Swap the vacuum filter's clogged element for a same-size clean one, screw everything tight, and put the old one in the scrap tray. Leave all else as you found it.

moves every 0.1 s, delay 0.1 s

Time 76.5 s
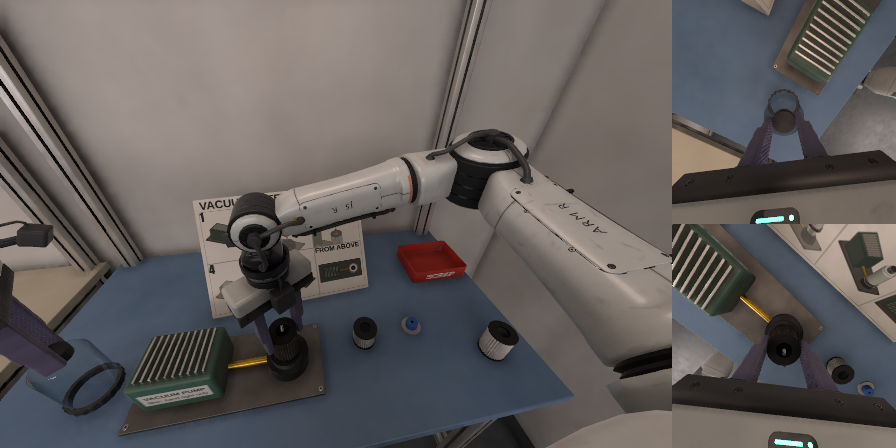C534 R474607310500600500573500568053e547526321 L386594295500600500574500433039e376514222

R500500500500500500490
R500500500500500500490
R500500500500500500490
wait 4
R500495500
R500489500
R500477500
R500465500
R500457500
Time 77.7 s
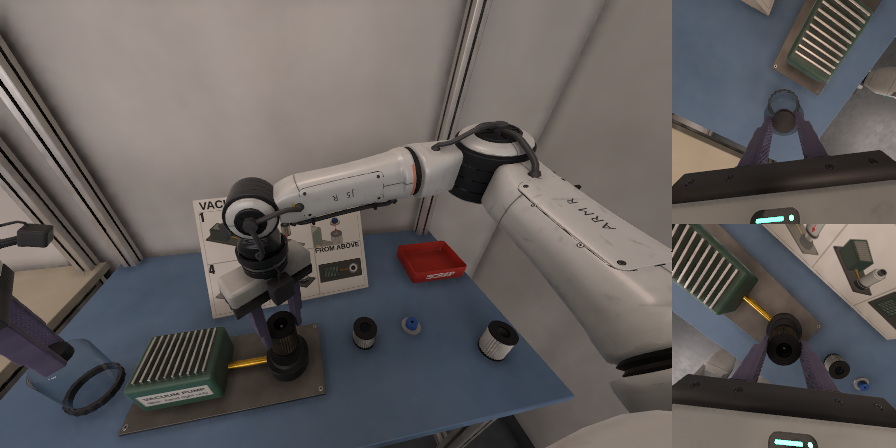C534 R474600310500600500573500569053e547524321 L386594295500600500574500433039e376514222

R500456500
R500464500
R500475499
R500487500
hold
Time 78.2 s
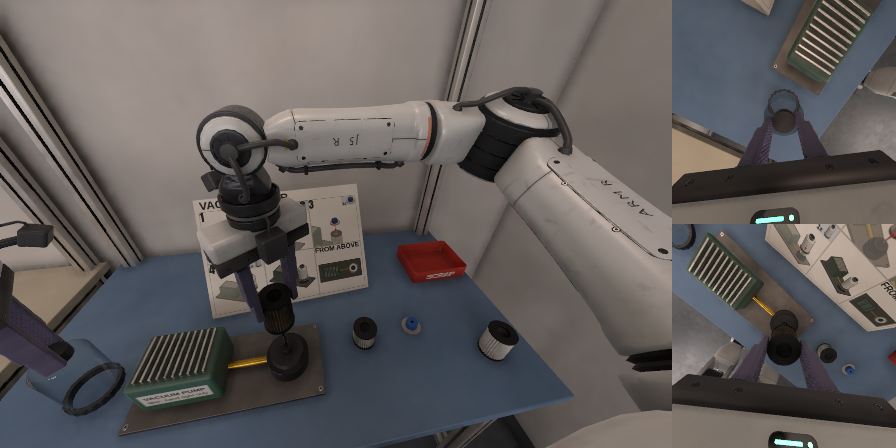C534 R474581310500600500573500568053e548516319 L386594295500600500574500433039e376514222

hold
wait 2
R509502506500502500500e510498500
R519503513500505500500
R530504521500508501500
R538506528500510500500
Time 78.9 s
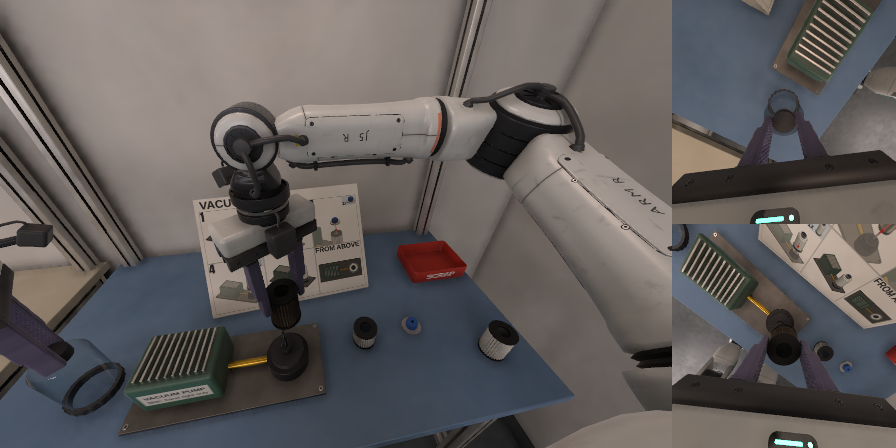C534 R478581312500600500575500566053e553515319 L386594295500600500574500433039e376514222

R542508530500511499500
R543508530500511499500
R542507530500510500500e538507495
R542507530500510500500e535506493
R542506530500511499500e533507492
